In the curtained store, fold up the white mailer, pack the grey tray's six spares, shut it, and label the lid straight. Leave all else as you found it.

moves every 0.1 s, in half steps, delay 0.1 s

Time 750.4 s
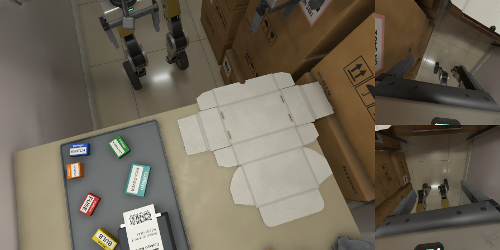C574 R467626343500600500411500455110e396578334 L567640368500600500411500455110e557612434

hold
L499502496498500498500
L490506483491504495500
L475510461479510487500
L453514438468518482500
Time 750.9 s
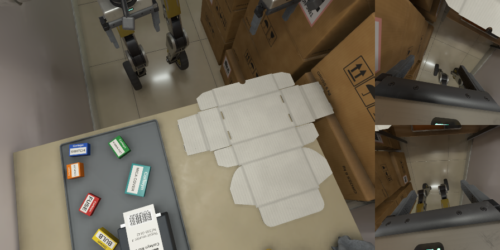C574 R467626343500600500411500454110e396578334 L566641365503600495410501456110e556613434

L429510419456526481500e479522507
L408498412448530482500e478524511
L389482418443532485500e476526513
L381472431445532491500e474526515
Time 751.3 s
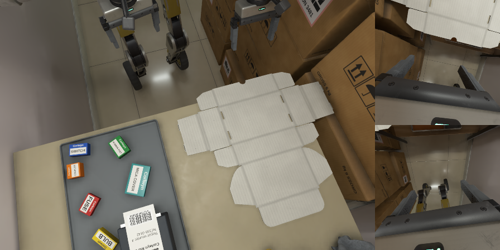C574 R467626343500600500411500454110e396578334 L550642348513591462404502474110e552617435

L391466450452530496500e478520513
L417470470466522500500e485514510
L454482484482512500500
L483494494
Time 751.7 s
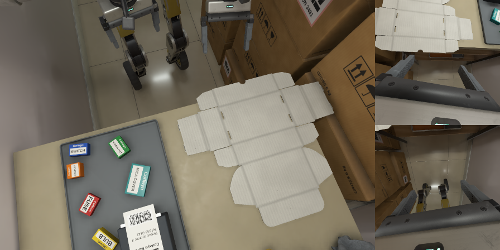C574 R467626343500600500411500454110e396578334 L529635339506575435400500492110e547622438

L496500500498502500500
hold
hold
R500496500 L502498500
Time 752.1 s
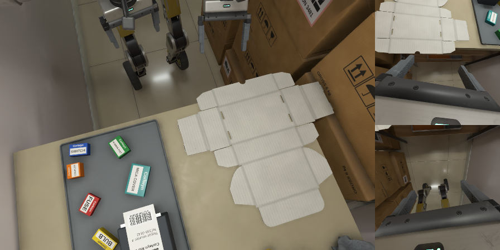C574 R467626343500600500411500454110e396579334 L528635338505574433400500493110e547622438

R500486500e500486500 L502486500e502484500
R500472500e500470500 L500470500e500468500
R500464500e500462500 L500464500e500462502
R500470500e500470500 L500472500e500470502
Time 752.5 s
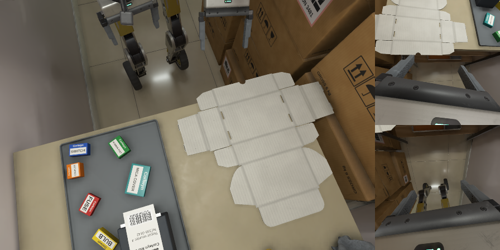C574 R467622343500600500411500454110e396575334 L528630338505574433400500493110e547619438

Re500484500 L500486500e500484500
hold
hold
R500498500
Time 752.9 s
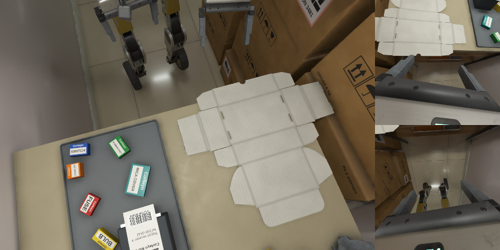C574 R467619343500600500411500454110e396571334 L528628338505574433400500493110e547615438

hold
hold
R500502504504502499500
R502512516512506497500
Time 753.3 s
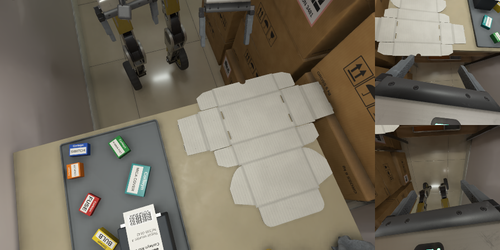C574 R467619343500600500411500455110e396571334 L528628338505574433400500493110e547615438

R504524531525514495500e485510504
R506532547537524490500e479506506
R511532562550534488500e471510509
R518530569560546485500e464516512
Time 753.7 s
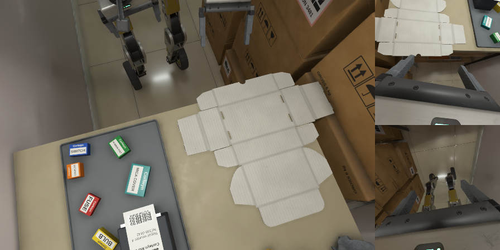C574 R468624351507597521406513468110e393573335 L528628338505574433400500493110e547615438

R526522564568558486500e460518515
R532512548574570489500e455520519
R537506525574582491500e453516520
R537506496571590497500e453514522
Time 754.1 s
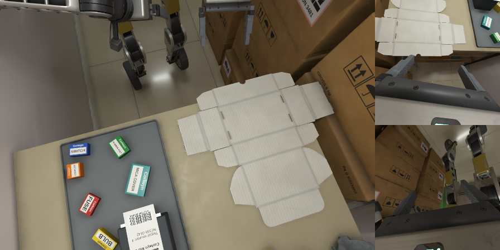C574 R474628363534575557406524524110e386577338 L528628338505574433400500493110e547615438

R532510466566592500500e455512523
R523520442562590506500e459512523
R509530429553586509500e463508522
R495536427543576509500e468502518
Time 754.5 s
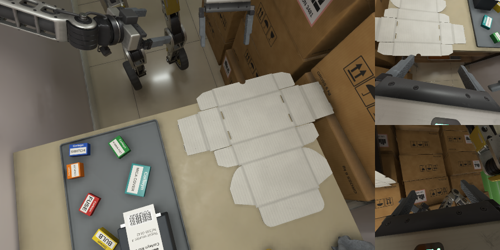C574 R480632355571549551444496583110e376579342 L528628338505574433400500493110e547615438

R486536434533562510500e474502515
R484530448523544509500e482504512
R490520471513526506500e489500507
R496508487506512501500
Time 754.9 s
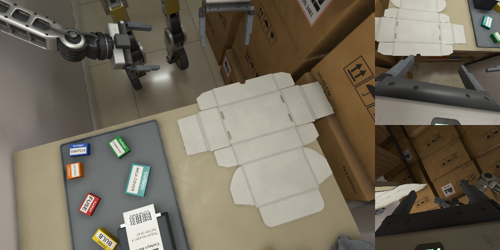C574 R478638342584545529482473595110e371580346 L528628338505574433400500493110e547615438

hold
hold
hold
R502498500
R507494495502504500500
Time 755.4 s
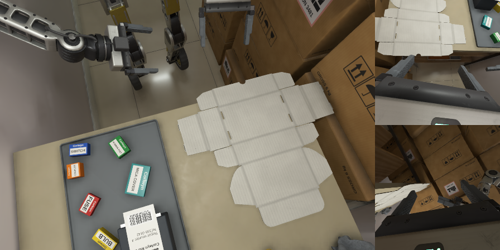C574 R477639341585545527485472595110e370580346 L528628338505574433400500493110e547615438

R516486484506510497500
R528472469511518493500
R538462456515528492500
R545450443522536489500e515500492
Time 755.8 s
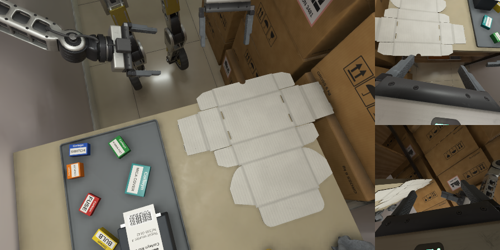C574 R482635337589541521493466594110e371580346 L528628338505574433400500493110e547615438

R551440432530542486500e520500488
R552430420536546482500e524504489
R551426412545552481500e524504489
R546424407551554478500e528504489
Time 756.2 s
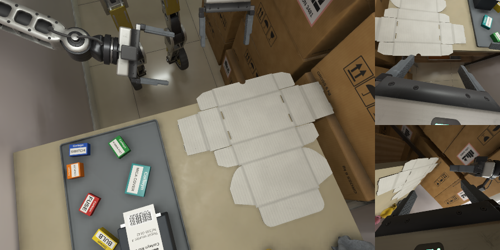C574 R493621321596528499517444581110e375581344 L528628338505574433400500493110e547615438

R538426406559556477500
R532432407567556478500
R525440412573556477500
R519450424580554475500e535508490
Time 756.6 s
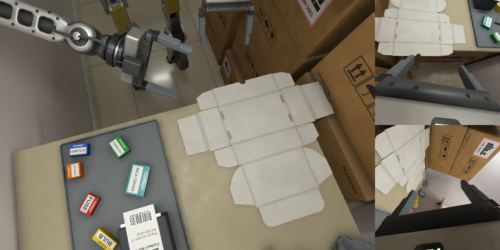C574 R501606301593520470531412536110e382581341 L528628338505574433400500493110e547615438

R515464441583550478500e535508490
R515476462589544479500e537504490
R517480480591538481500e537502490
R513500494592536487500e537502492
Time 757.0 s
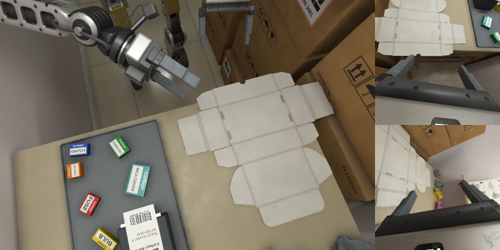C574 R505599290583531455516407466110e389581338 L528628338505574433400500493110e547615438

R504534500591538497500e541508495
R497562506579538510500e546518500
R494574513566536518500e548524504
R491570523558532519500e548524506
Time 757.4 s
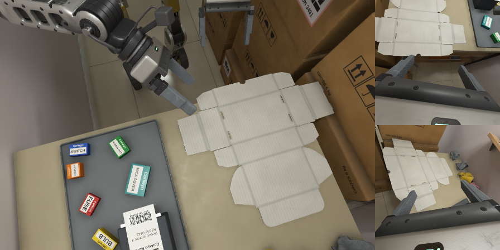C574 R505607290571559461499446416110e398583337 L528628338505574433400500493110e547615438

R488562531554530521500e543520507
R488554535548528520500e539516507
R488544535540524519500e535514506
R488536535534520516500e530512506
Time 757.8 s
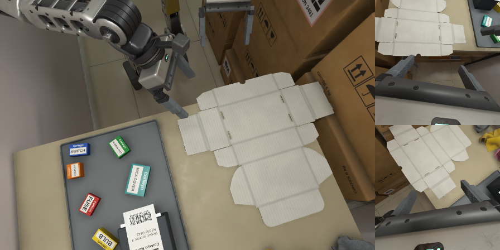C574 R503620297553581475484481403110e408588339 L528628338505574433400500493110e547615438

R490528533530518516500e526508505
R493520527523514513500e522508505
R496514518515508508500e516506504
R497508510507504505500e508504503
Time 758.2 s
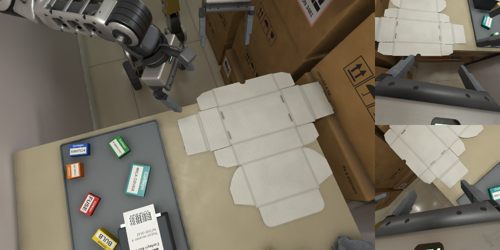C574 R501625304542590486474498404110e413590340 L528628338505574433400500493110e547615438

R498502504
R500500502502500500500
R500500500
hold
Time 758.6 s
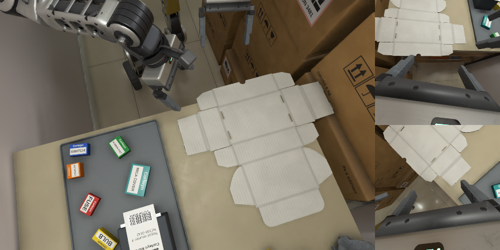C574 R500626304541591489472500404110e414590340 L528628338505574433400500493110e547615438

B500500499
B501500492
B502500479
R498500498 B504500463
L498500498 B505500450
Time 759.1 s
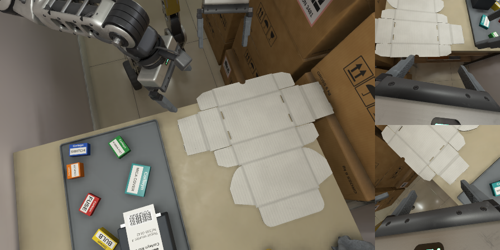C574 R497626303540591488470500405110e411590341 L526628336503574433400500496110e547615435

R496500500 B507500439
L498500500 B507499432
R498502500 L498500500 B508499428
B508499428
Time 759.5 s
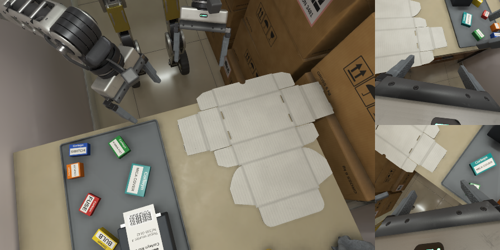C574 R473626294538591481454500411110e395590347 L507628322492574434401500513110e545615416

R500500500 B507500431
B506500437
B505500447
B504500460
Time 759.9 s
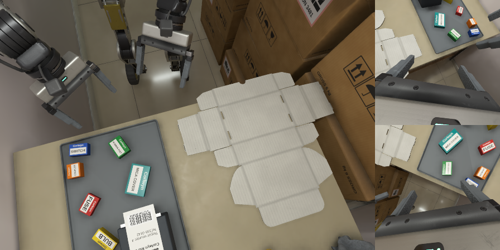C574 R443626290533591473437500423110e378590358 L482628310478574437406500533110e539615394

R502500500 L502500500 B503500474
R504500500
R504500499 L504500500 B507500502
B518500511
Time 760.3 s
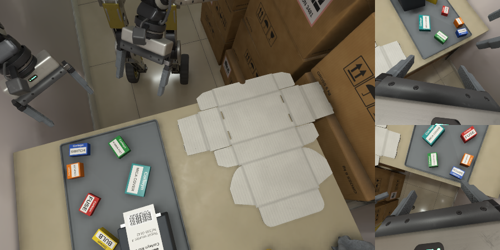C574 R430626290531591471430501428110e371590363 L471628307473574439409501541110e535615385

B532500517
B544501523
R502502498 B553501527
B560502531
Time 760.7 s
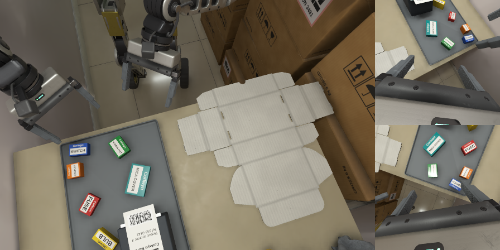C574 R437626277532591472434500425110e375590347 L477628296476574437407501537110e537615378

B563502533
B564502533
L502500500 B561502532
B556502530
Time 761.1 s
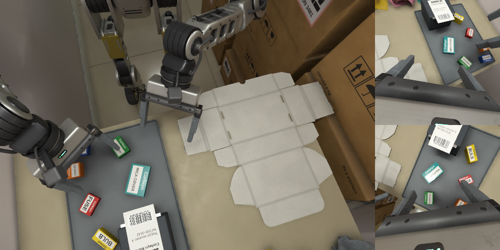C574 R454626250534591475441500419110e385590313 L491628272482574436404500528110e543615359

B549501526
B539500520
L498498502 B527500514
R498498502 B513500508
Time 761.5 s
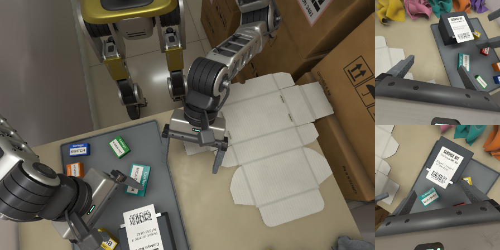C574 R469626229536591478448501415110e395590287 L505628254487574435402500520110e550615345

B501500506
B493500514
R498498502 B488500529
R502500502 B483500544
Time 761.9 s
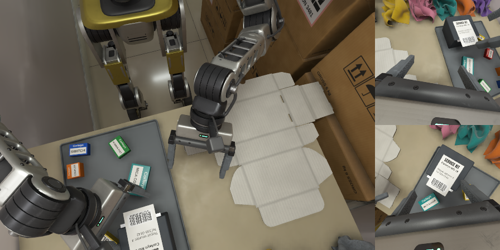C574 R473626227537591479450500413110e398590283 L508628253489574434401500517110e551615346

R504500502 B479499555
L502500502 B476498564
L502500502 B473498570
R502500500 B472498574
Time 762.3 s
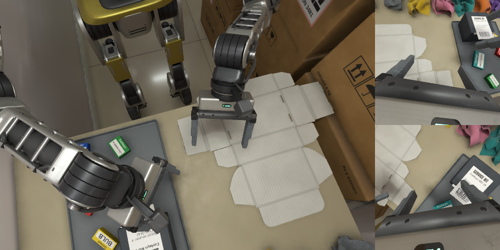C574 R494626240540591485464500407110e411590283 L524628271499574433400500502110e551615369

B472498573
B473498570
B475499563
R498500498 B479499554
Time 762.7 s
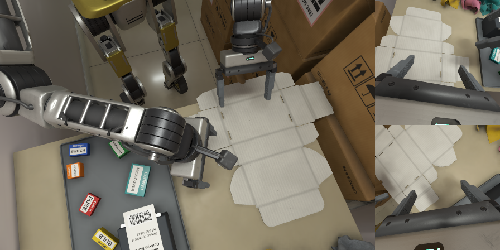C574 R518626262542591494485500401110e428590286 L541628299514574434402500480110e546615401

R498500498 B484499542
B489499529
L499500496 B495500514
R498500498 L499500496
